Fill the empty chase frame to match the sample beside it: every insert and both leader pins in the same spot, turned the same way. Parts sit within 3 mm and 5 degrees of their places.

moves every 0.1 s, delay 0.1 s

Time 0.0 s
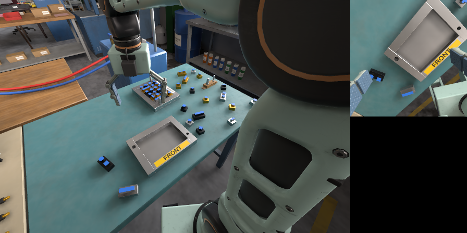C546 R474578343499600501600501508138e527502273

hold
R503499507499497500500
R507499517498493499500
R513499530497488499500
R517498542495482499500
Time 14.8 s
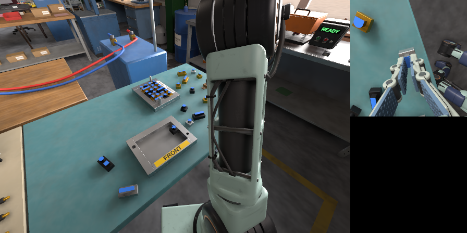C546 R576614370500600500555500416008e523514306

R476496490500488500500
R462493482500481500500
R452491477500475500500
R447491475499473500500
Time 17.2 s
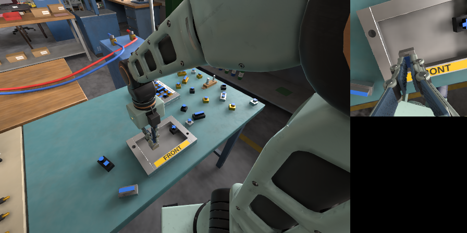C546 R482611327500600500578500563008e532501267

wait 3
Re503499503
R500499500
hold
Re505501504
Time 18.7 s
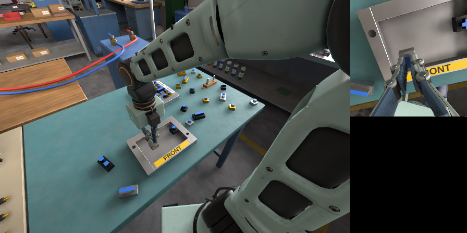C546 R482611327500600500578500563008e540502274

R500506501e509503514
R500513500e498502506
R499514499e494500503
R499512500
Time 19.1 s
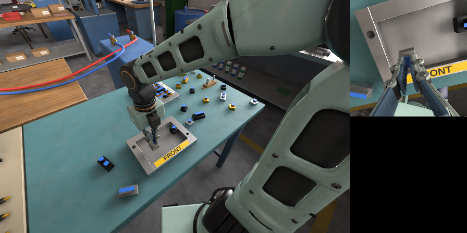C546 R482614327500600500578500563008e544503280

R500511500
R500512500
R500510500
R500507500
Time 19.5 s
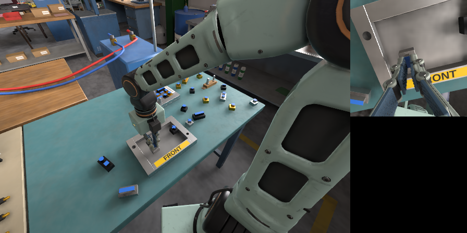C546 R482619327500600500578500563008e543504283

hold
hold
R500501501500500500528
hold
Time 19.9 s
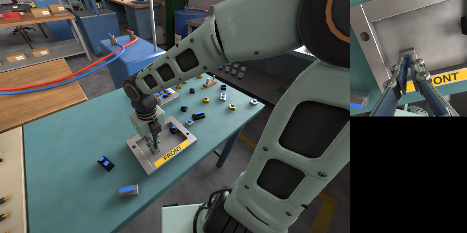C546 R482621327500600500578500563008e542504284

hold
hold
hold
hold
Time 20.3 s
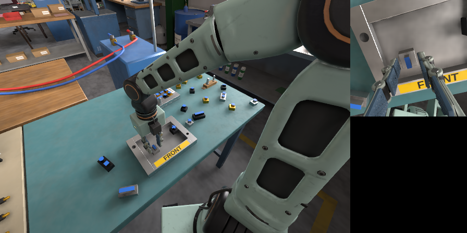C546 R482621327500600500578500563036e542504285

R500498500
R500489500
R500478500
R500466499500501500500
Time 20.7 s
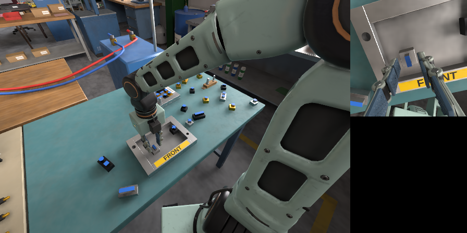C546 R482618327500600500578500563036e543504283

R500459499e517500489
R500455500e524503500
R500457500e521504503
R500474499
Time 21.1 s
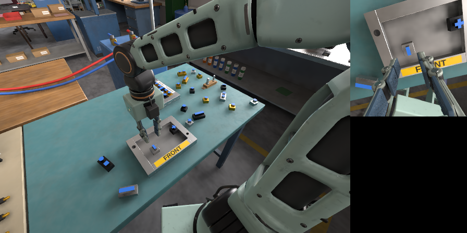C546 R481600327499600501578500562036e549504278

hold
R501500500
hold
R500499500
R500497500e499496500
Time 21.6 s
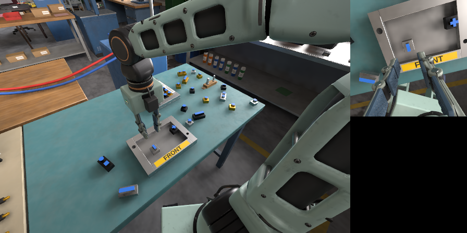C546 R482596327500600500578500562036e552504279

R500491500e500491500
R500485500e500485500
R500479500e500481500
R500475500e501480500
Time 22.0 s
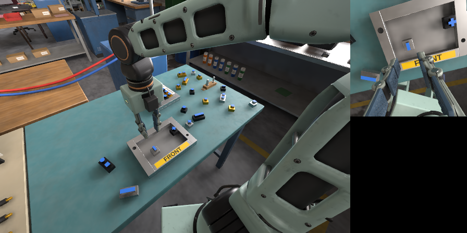C546 R482595327500600500578500562036e552504279

R500475500e501480500
R500479500e500480500
R500480500e500479500
R500480500e500479500
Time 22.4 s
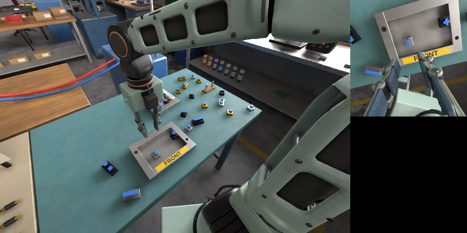C546 R482594327500600500578500562036e552504279

R500479500e500479500
R500479500e500479500
R500480500e500479500
R500481500e499479500
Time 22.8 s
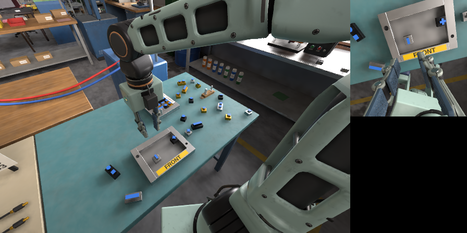C546 R482594327500600500578500562036e552504279

R500479500e499479500
R500480500e500480500
R500480500e500480500
R500480500e500479500
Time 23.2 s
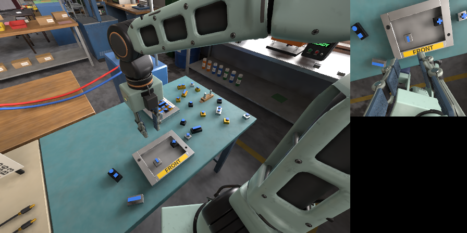C546 R482594327500600500578500562036e552504279

R500482500e499478500
R500488500e498481500
Re499490500
R500499500
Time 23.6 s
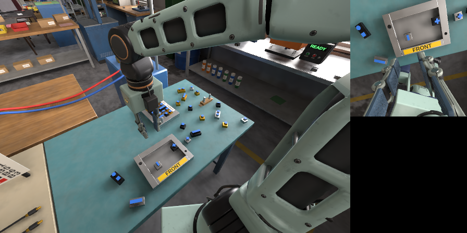C546 R482596327500600500578500562036e552504279

hold
hold
hold
hold
B501498502
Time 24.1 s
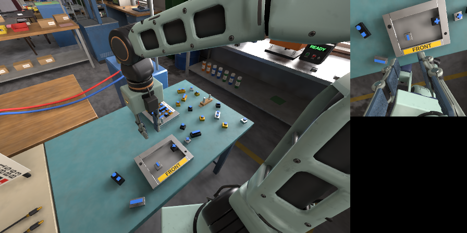C546 R482596327500600500578500562036e552504279

B503495506
B505490512
B508486517
B510482522
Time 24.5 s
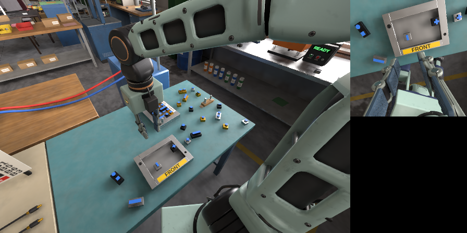C546 R482596327500600500578500562036e551504278

B512478526
B514474531
B516472534
B518469537
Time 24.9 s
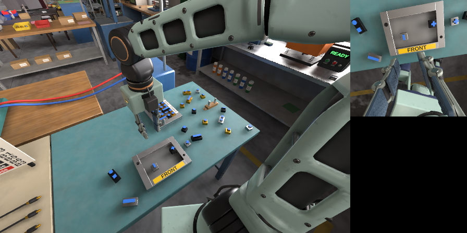C546 R482596327500600500578500562036e550504278

B519466540
B520465541
B521464544
B521464545
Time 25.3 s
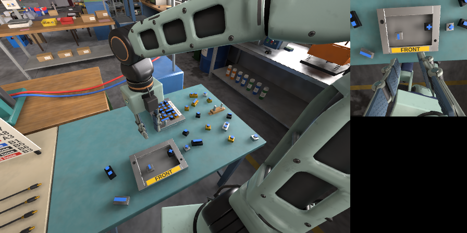C546 R482596327500600500578500562036e550504277

B521463545
B521463544
B521464544
B520466542
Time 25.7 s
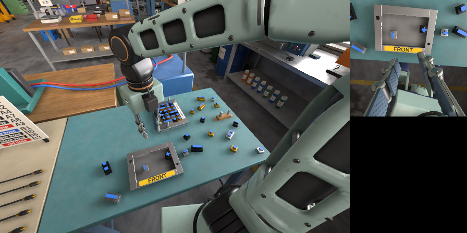C546 R482596327500600500578500562036e550504277

B519468539
B517470536
B515473532
B513476529
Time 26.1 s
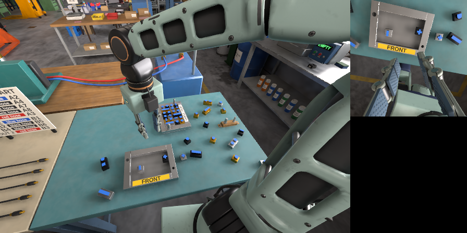C546 R482596327500600500578500562036e551504279

B511480524
B509484520
B506488515
B504492509
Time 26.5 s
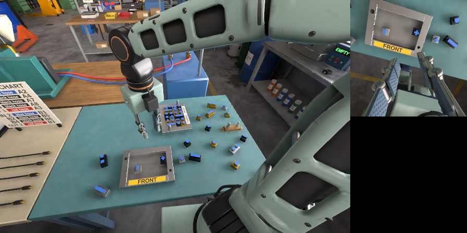C546 R482596327500600500578500562036e551504278

hold
hold
hold
hold
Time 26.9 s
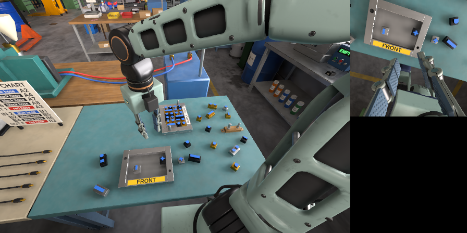C546 R482596327500600500578500562036e552504279

hold
hold
hold
R500501502500502501500
R501503506501504501500e496498495
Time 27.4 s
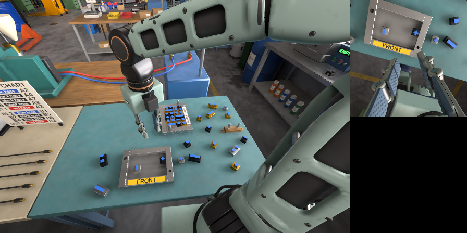C546 R482596327500600500578500562036e552504279

R502504509501506501500e492497491
R502505511502508502500e490497490
R503506516503509503500e488496489
R505508520503511504500e485496488
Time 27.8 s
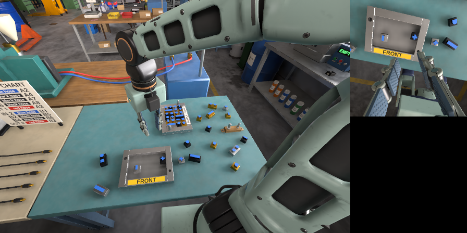C546 R483598332497600502584501554036e549503276

R507510525504514504500e481497488
R511511530505516503500e478497489
R515512534506517503500e476498491
R520513537507518503500e473499493
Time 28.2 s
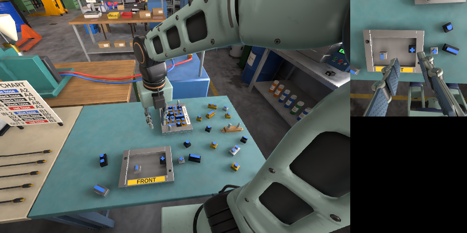C546 R486602343493599509594503535036e540502271

R512511534509514501500
R487506521508501496500e467501498
R462502504506488493500e467503500
R450504492504483492500e470504501
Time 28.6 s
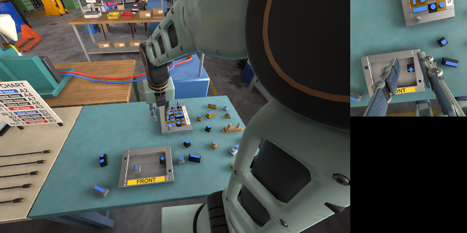C546 R486606354496598520597499525036e526502268

R448508486503482492500e472505502
R448513483502482492500e471506504
R448517479500481494500e472507506
R449521474498481495500e474509507
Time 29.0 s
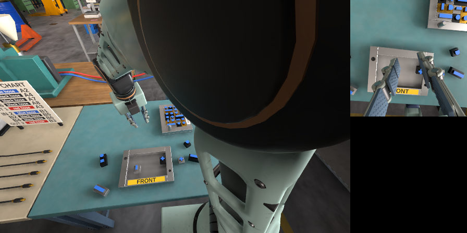C546 R463610348503597523585486550036e513504270

R452523470497482495500e476510509
R454524467496483496500e477510510
R457524466495484498500e479509511
R460525463495485499500e481510512
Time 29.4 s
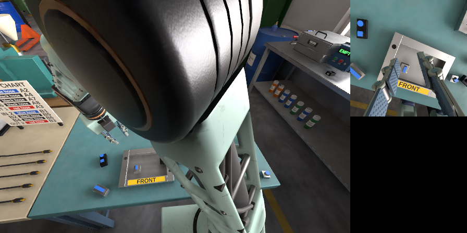C546 R443620335504598519568483571036e501508273

R464523463494486499500e484510512
R468520463493487500500e485510512
R472518464493488500500e488509512
R475515467494490501500e490509512
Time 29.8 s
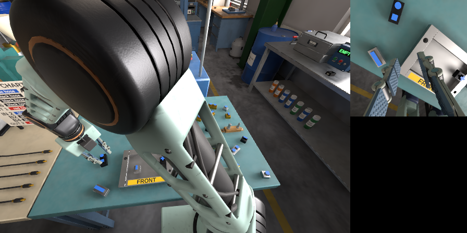C546 R427630318503599512551488585036e493513278

R479512470494491501500e492508511
R482509473494493502500e494506509
R486507477495494502500e495505508
R489504482496495501500e496504507
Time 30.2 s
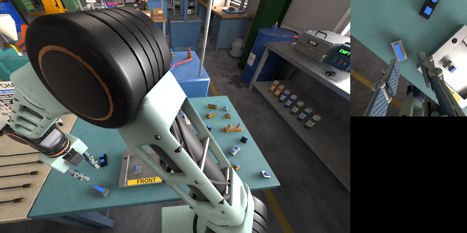C546 R418635306501600504540496591036e489517283

R492503487497497501500e497504505
R495502491498498501500e499503503
R498501496
hold
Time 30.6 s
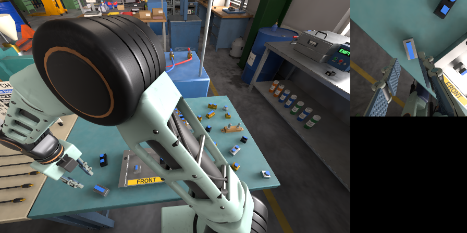C546 R415636300500600500536500593036e487518285

hold
hold
R500509500500500500491
R500519500
R500530500
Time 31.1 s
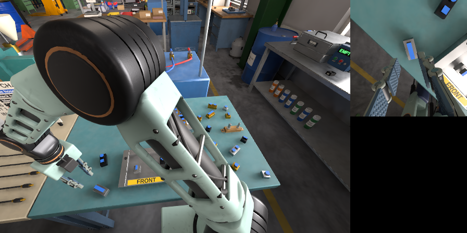C546 R415637301500600500536500593036e487519285

R500534501
R500531501
R500524500
R500517499
